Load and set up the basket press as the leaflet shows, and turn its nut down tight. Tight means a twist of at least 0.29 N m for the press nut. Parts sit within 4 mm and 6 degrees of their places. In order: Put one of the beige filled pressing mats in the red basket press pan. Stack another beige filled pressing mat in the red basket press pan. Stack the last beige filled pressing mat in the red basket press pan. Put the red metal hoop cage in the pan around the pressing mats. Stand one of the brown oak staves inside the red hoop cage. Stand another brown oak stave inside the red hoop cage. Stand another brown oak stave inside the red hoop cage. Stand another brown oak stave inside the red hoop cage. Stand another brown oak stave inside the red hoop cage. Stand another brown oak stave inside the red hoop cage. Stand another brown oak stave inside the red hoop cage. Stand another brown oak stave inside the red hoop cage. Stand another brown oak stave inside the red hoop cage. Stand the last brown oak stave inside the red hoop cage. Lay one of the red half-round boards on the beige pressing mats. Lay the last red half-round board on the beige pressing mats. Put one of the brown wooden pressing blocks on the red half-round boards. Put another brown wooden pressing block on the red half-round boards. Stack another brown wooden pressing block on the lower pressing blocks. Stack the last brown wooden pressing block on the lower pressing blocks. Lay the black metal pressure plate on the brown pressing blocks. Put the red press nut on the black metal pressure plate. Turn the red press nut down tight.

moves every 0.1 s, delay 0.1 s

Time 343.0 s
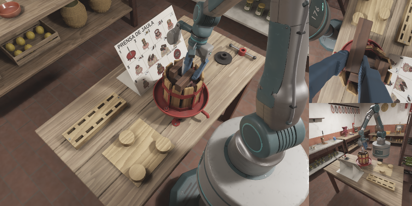C557 R535689405483596480424500565027e568556358

R524508524
R513508522500500499500
R504508519
R498507513
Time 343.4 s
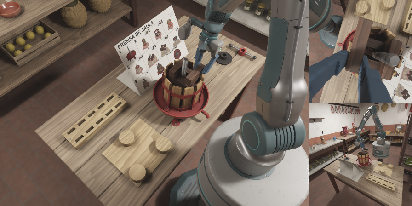C557 R545693415483597480425500566027e571559366

R494505508
R493503504
R493502502
R495501501
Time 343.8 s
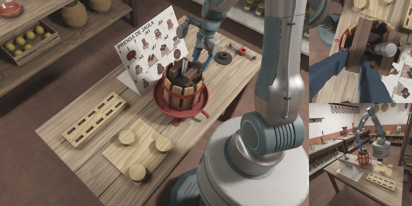C557 R543696420484597480424501566027e569562371

R497500500500500501500
hold
hold
hold
